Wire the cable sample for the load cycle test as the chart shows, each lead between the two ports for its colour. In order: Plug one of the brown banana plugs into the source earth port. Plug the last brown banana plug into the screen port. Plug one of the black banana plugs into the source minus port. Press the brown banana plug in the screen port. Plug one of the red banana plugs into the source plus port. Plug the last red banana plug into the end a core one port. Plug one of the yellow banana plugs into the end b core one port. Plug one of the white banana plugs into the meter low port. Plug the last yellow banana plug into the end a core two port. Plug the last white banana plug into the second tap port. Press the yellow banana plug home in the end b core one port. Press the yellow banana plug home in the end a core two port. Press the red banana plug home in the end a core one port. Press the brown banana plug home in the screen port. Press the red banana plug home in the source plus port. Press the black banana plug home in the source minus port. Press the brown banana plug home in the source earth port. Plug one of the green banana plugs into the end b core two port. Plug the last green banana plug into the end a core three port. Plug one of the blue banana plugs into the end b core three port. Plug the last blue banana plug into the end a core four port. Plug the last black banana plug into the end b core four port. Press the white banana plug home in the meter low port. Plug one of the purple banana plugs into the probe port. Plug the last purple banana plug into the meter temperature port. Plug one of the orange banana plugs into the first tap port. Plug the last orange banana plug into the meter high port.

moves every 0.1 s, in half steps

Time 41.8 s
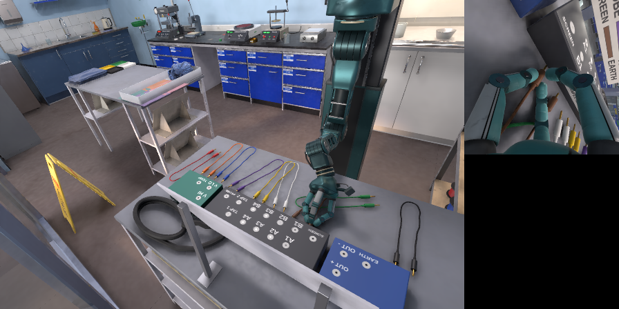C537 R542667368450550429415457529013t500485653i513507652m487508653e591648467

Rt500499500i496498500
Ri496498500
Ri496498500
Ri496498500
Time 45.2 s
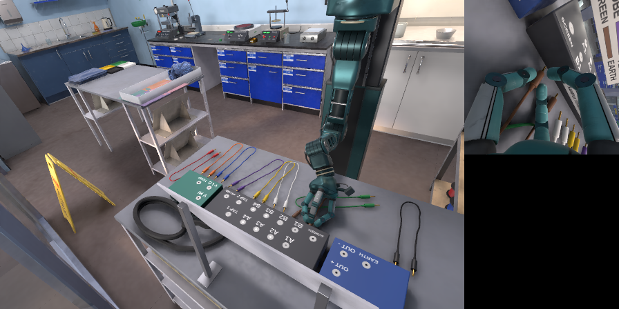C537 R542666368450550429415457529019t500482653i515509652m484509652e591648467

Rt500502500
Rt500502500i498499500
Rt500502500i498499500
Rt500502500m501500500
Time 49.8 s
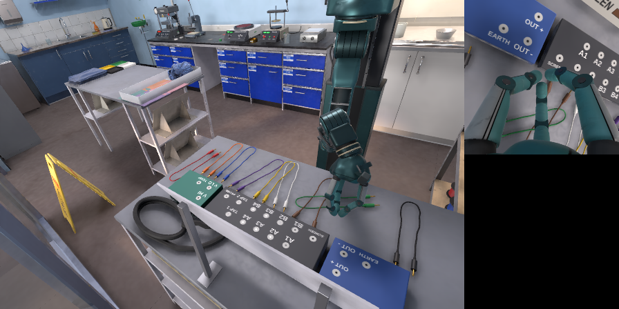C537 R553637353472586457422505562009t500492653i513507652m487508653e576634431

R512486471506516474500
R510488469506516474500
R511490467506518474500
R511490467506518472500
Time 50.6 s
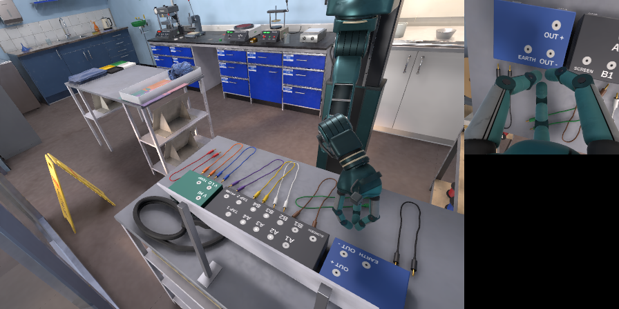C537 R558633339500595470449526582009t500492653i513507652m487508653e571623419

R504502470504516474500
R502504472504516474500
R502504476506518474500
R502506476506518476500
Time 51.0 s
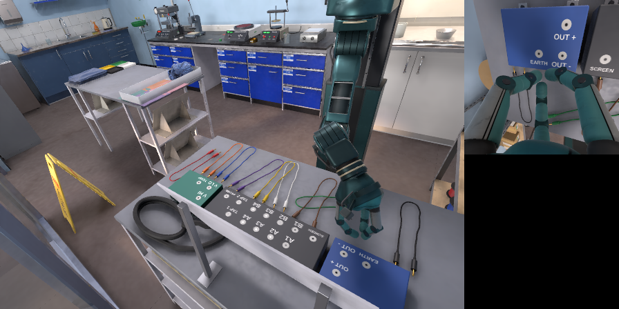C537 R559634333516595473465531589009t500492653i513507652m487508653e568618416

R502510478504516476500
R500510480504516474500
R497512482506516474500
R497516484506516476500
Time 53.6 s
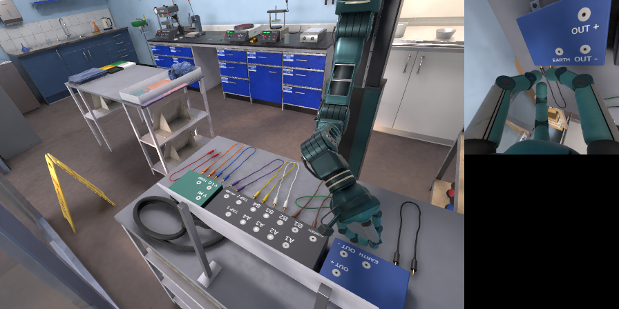C537 R560630325541587473497531595009t500492653i513507652m487508653e565602414

R500498500t500481506i515509506m485509505
Rt500454507i537521506m464521506
Rt500439501i551529500m450529500
Rt500448495i545526495m455526495
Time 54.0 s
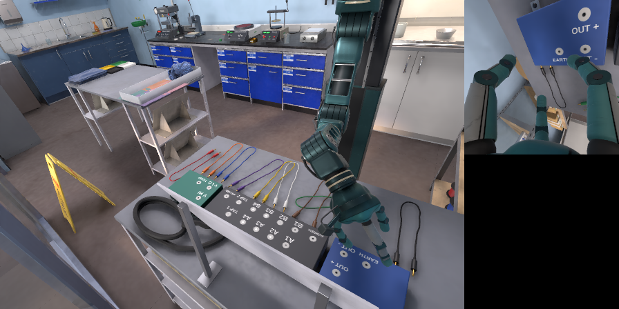C537 R560630325541587473497531595107t500438659i553531658m447531658e565602414

Rt500467492i528516493
hold
hold
hold
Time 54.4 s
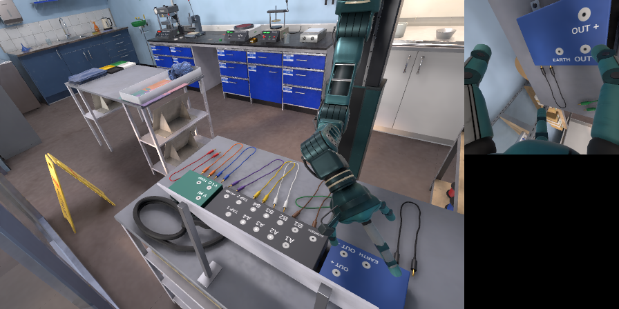C537 R560630325541587473497531595148t500415652i572542652m427542653e565602414

hold
hold
R505502514500498502500t500509500i495497500m504498499
R510504527500496506500t500513500i490494500m509495499
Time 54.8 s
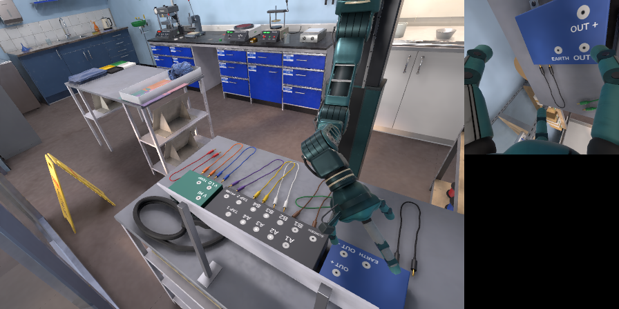C537 R561631327540588474495531595144t500420653i569540653m430540653e565603415

R508504529497488514500t500512500i489494500m509495500
R506504527494478520500t500508500i490494500m510494500
R502508526494474522500t500506500i490494500m510494500
R498510528494476524500t500504500i490494500m510494500
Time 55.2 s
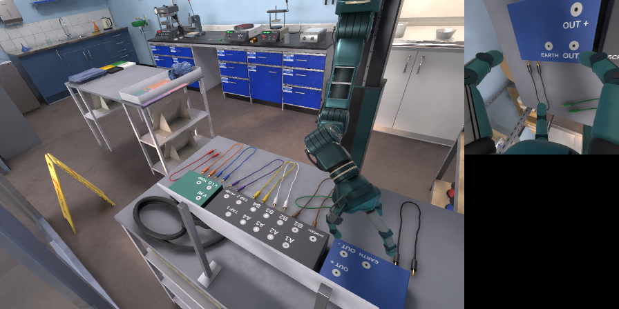C537 R561632333531592475477532592115t500432653i556532652m443533653e567607418

R496510530496476524500t500505500i490494500m510494500
R494510532496476524500t500507500i490494500m510494500
R491512533494474524500t500508500i490494500m510494500
R489516535494474524500t500509500i490494499m510494500
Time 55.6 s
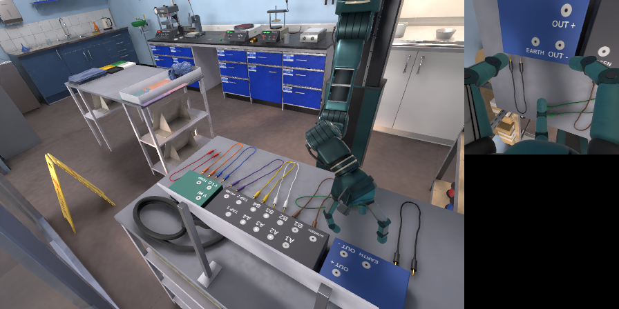C537 R559635340518595476454530584091t500441653i544525652m455526653e569611422

R489516533496476524500t500508500i490494495m510494497
R487516533496476524500t500509500i490494490m510494492
R487518533494476524500t500508500i489494486m510494488
R487518535494476524500t500511496i490494489m510494487
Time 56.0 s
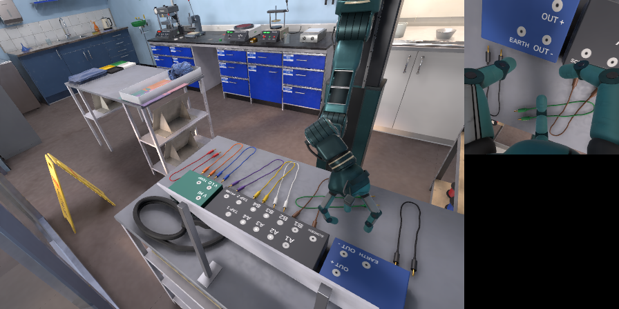C537 R557638347506597475438524574066t500450653i531518643m467519645e570615427

R485520535496476524500t500512492i490494494m510494492
R483520535496474524500t500511489i491495498m509495496
R484520531496476524500t500512488i495497500m508495499
R484522529494476524500t500511491i495497499
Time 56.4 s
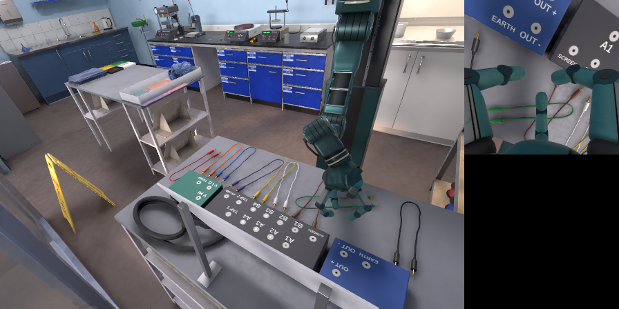C537 R553643355492595470420512559036t500468639i520512637m479512637e572620432

R486524529494476524500t500508496i497498500m504498500
R484524529496476524500t500506499
R484524529496476526500t500505500
R484526525494476526500t500504500
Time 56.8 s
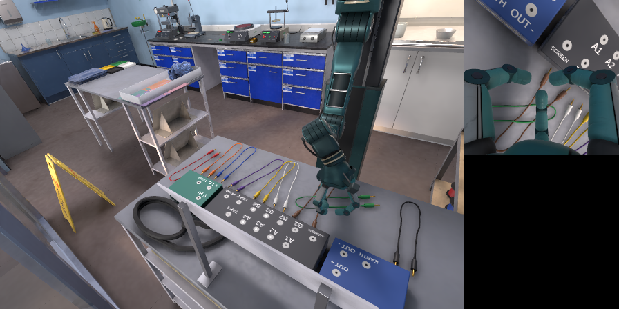C537 R549648361481591464410498543027t500476637i518510637m482510637e574624439

R486526523494476524500t500503499i499499499m502499499
R486524519496476524500t500503498i496498497m504498497
R487524517496476524500t500500499i499500499m501500499
R489526517496476524500t500501501i501501501m499501501
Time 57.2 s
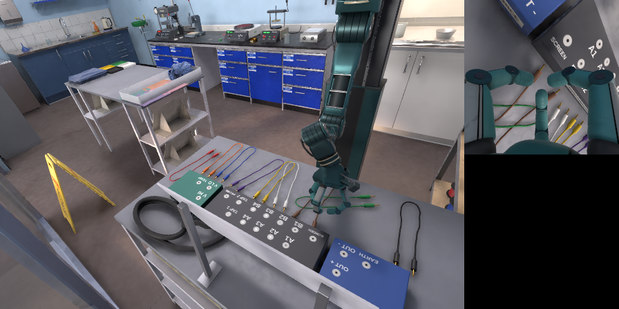C537 R546653365472585456405482526022t500478635i516509635m484509635e577627445

R489526515494476526500
R491528511494476524500
R491530507497484514500
R494530504
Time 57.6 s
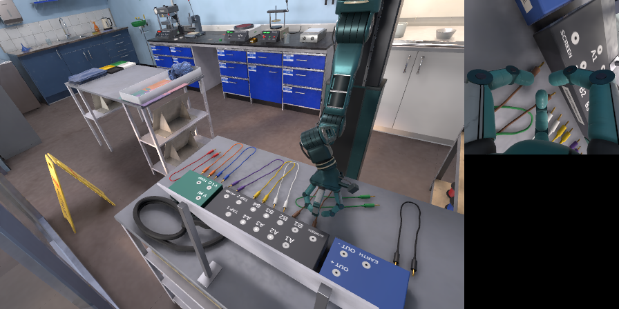C537 R544659367468580449405470513024t500479637i517510637m483510637e580629450

R496520500
hold
R500500500
hold
R500500500
R498510496500496500500
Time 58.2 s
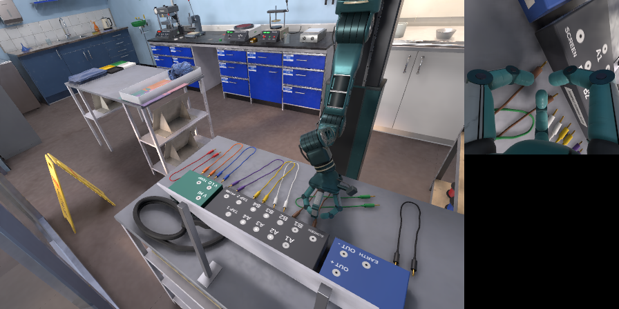C537 R543661367468580450405470514024t500479637i517510637m483510637e580630451

R494520494500492500500
R493526491500490500500
R495526492500492500500
R496520496500494500500
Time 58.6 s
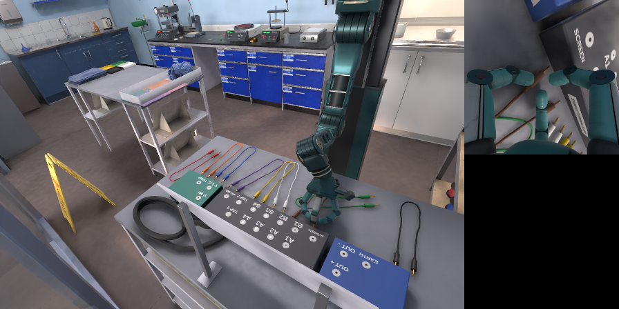C537 R542666365471580448405470508024t500479637i517510637m483510637e579629450

R498514498
R500514500
R500514500
hold
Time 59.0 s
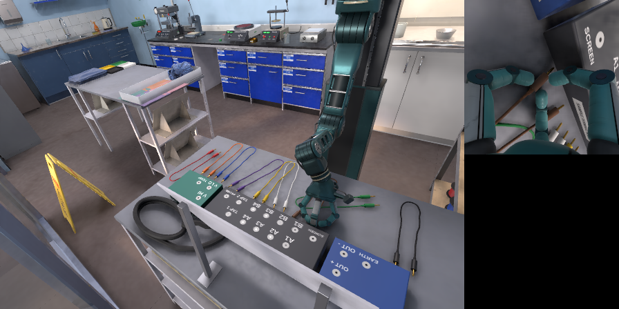C537 R542669365471580447405470506024t500479637i517510637m483510637e579629450

R500504502
hold
hold
Rt500505500i496497500m504498500
R500506500
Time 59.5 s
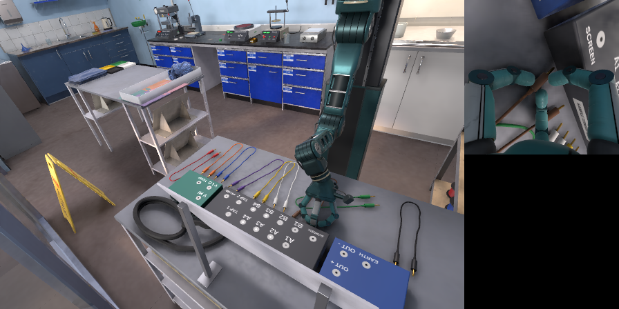C537 R542669365471580447405470506022t500480637i517510637m484510637e579629450

Rt500505500i495497500m504498500
R502506500t500504500i495497500m504498500
Rt500504500i495497500m504498500
Rt500499500i495497500m499500500
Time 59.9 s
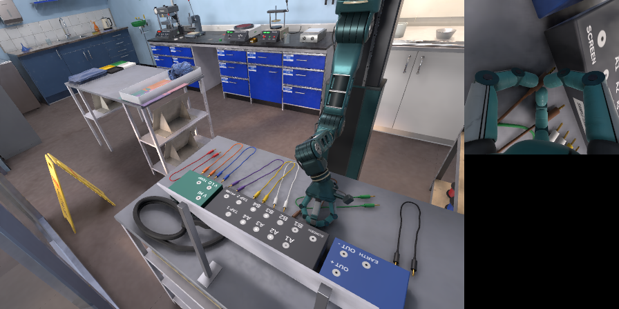C537 R542669365471580447405470506010t500486637i510506637m487507637e579629450

Ri495497499
Rt500502498i498499498m503498498
Rt500505497i496498496m506496496
Rt500505498
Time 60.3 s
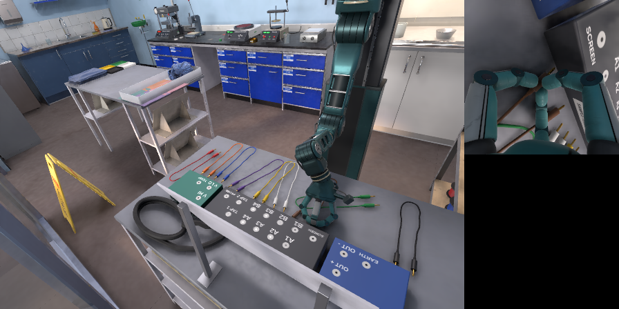C537 R542669365471580447405470506009t500485637i508504635m487507636e579629450

R500504500i497498499
R500498500i500500501m505497497
R502490500t500505497
R500482500t500504497i501501502
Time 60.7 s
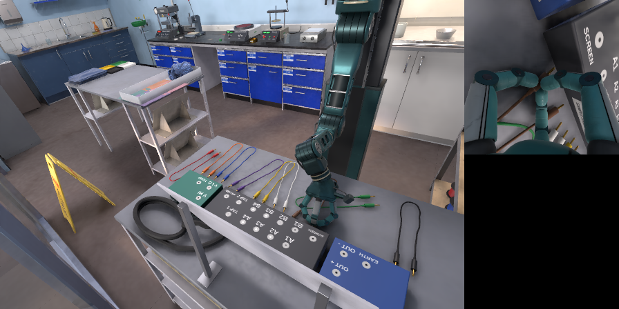C537 R542668365471580447405470506008t500486637i507504634m487507637e579629450

R500480500i502501502m504497497
R500476502m504497497
R502474504m504497497
R504472502m504497497
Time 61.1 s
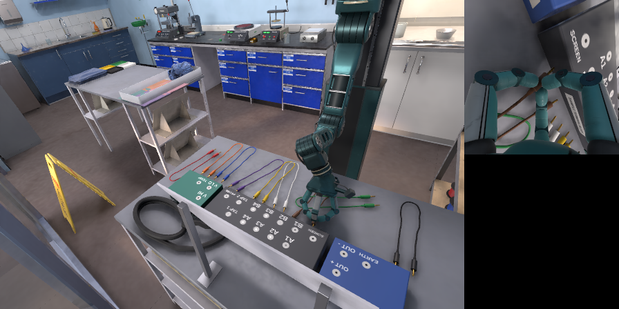C537 R543663365471580447405470507009t500486637i508505636m487507637e578629449

R504474502
R502474502
R502474502
R502484502
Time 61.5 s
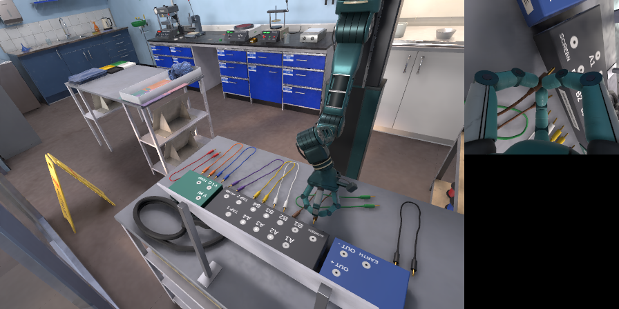C537 R543657366471580447405470507009t500486637i508505636m487507637e578629449

hold
R500500500
hold
hold
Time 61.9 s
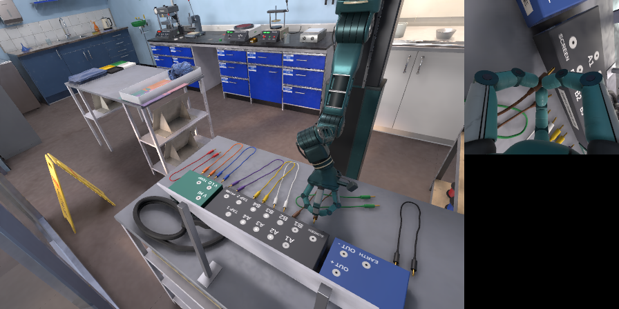C537 R543657366471580447405470507009t500486637i508505636m487507637e578628448

hold
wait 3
R502488500500502498500
R504478500502506494500
R506472496503512486500
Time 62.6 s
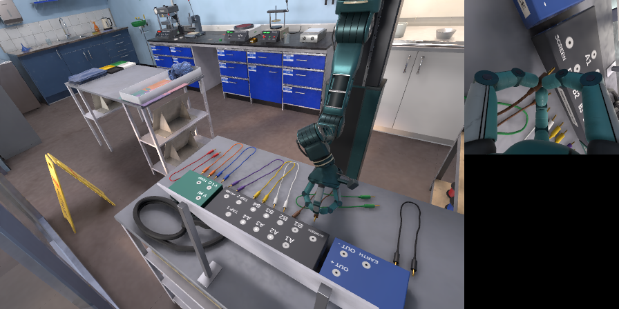C537 R544654366472581449404473509009t500486637i508505636m487507637e577628448

R506472494506516478500
R509472491506518476500
R511474489506520474500
R511478489506518474500
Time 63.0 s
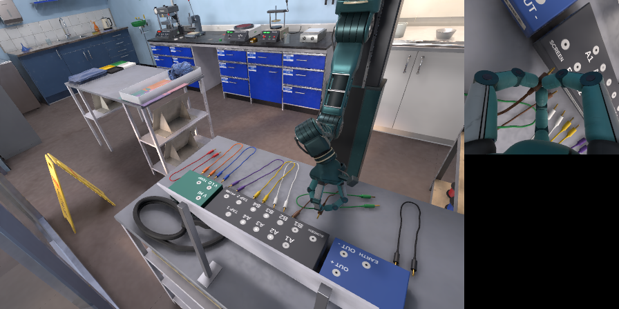C537 R546649364480587455403488520009t500486637i508505636m487507637e574625443

R511480487506518476500
R513482485506518476500
R513482483506518474500
R511484483506518474500
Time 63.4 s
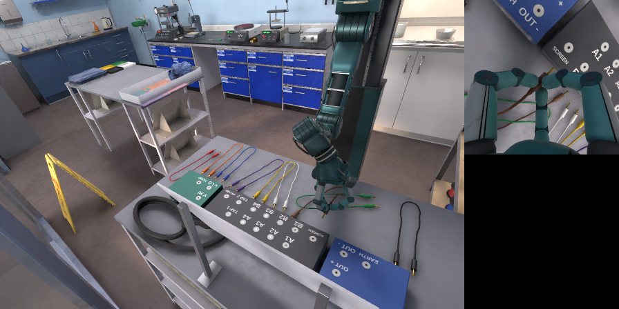C537 R549645361492592462407507535009t500486637i508505636m487507637e571622438

R512486481506518476500
R514488479506520476500
R514488477506520476500
R514490477504518476500
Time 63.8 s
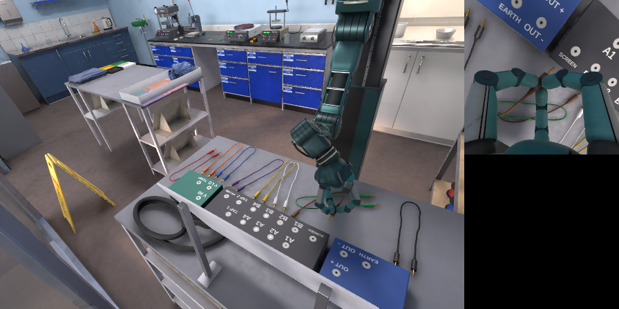C537 R552642356504594466415521549009t500486637i508505636m487507637e569620434

R514492477504518476500
R514494477506518476500
R514494475506520476500
R514494475506520476500m504496496
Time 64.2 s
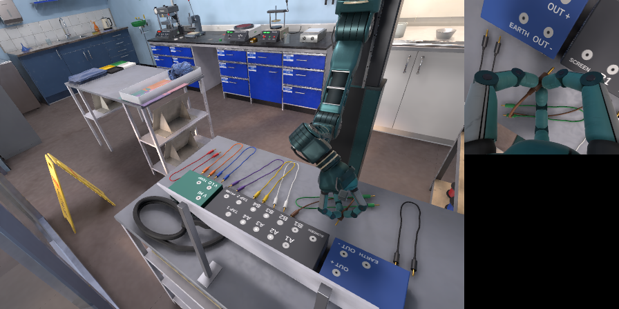C537 R555641351516594469428533561009t500486637i508505636m487507637e567617431

R512496475506518476500
R510496473504518476500
R510496473504520474500
R510498473506520476500
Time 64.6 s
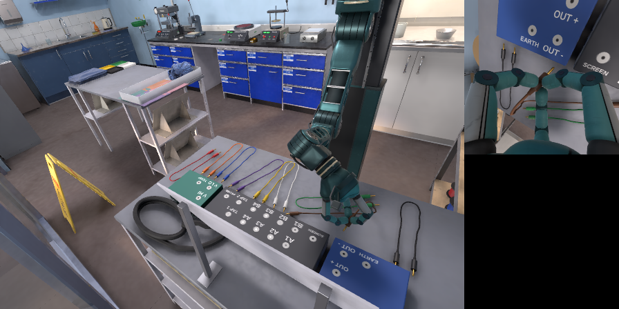C537 R558640345529591470444542572009t500486637i509505636m487507637e566615429

R510498473506518476500
R508498475506518476500
R506498472506520476500
R506500472506520476500
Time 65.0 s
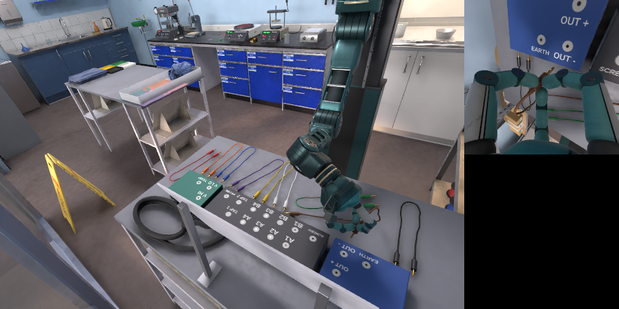C537 R560640339540586469463546581009t500486637i509505636m487507637e565612426

R506502474506520474500
R506502476504518474500
R504502476504518476500
R504506476506520478500
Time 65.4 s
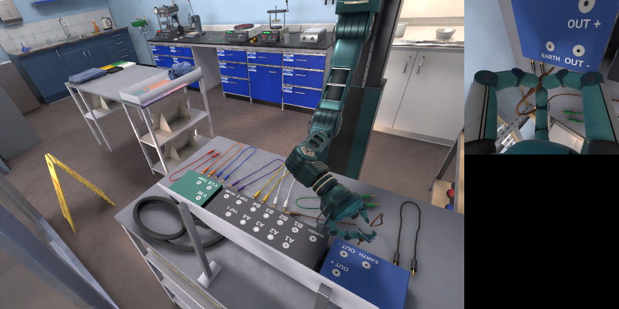C537 R561640334551579466484548586009t500486637i509505636m487507637e564611424

R504506476506520476500
R504508478506518476500
R502508480506518476500
R501508482506520476500
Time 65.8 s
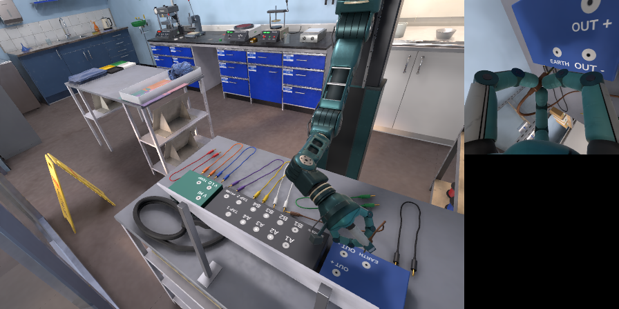C537 R562642329560570462504545589009t500486637i509505636m487507637e564609423

R501510484506520476500
R501514486506518478500
R499516486504516480500
R501522488503510488500
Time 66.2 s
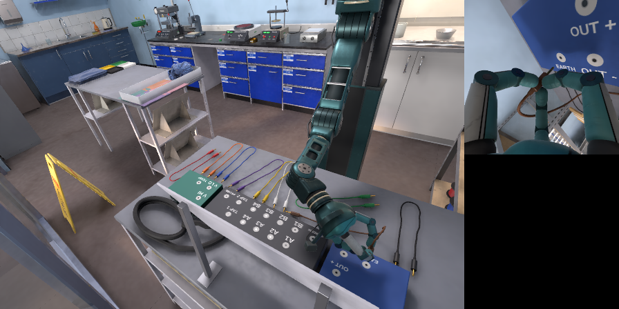C537 R563644326565563457521540589009t500486637i509505636m487507637e563609422

R501526492
R500518496
R500506498
hold
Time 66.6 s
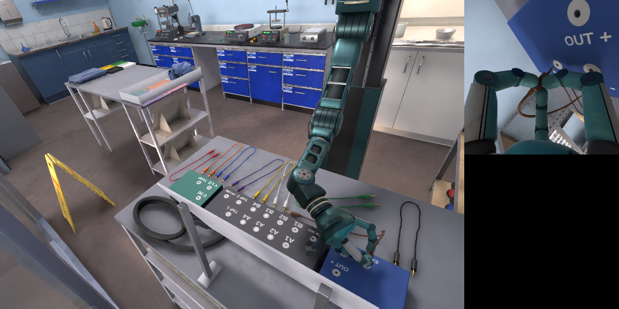C537 R563648325565562456523539589009t500486637i509505636m487507637e563607421

hold
R500502500504502502500
R500506500510504505500
R500506500508504505500
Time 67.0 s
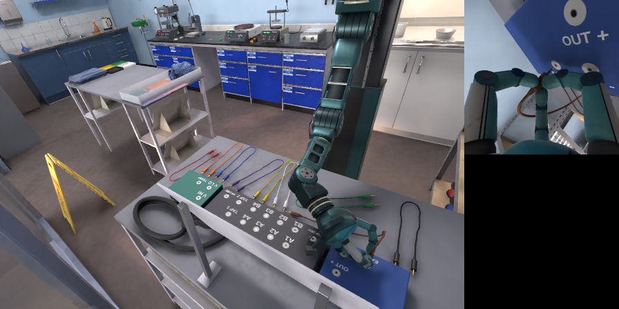C537 R563649325563565458524536590009t500486637i509505636m487507637e564608421

R500504500
R500504500
R500506500
R500506500
